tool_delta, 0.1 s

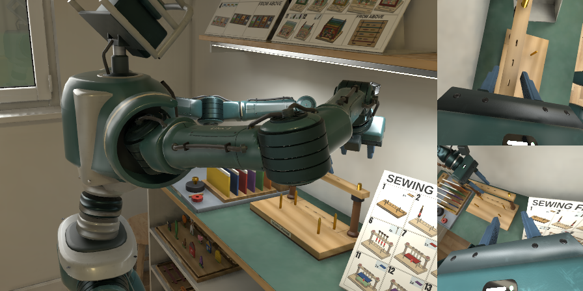R 326 289 907, 32 71 63, 89 -1 -45, 47. L 327 446 1178, 23 87 -44, -88 -1 -48, 46. Base. Camera 615, 1 30 95, 100 -2 0

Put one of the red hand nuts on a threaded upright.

R500500500 L502500497 B500500500
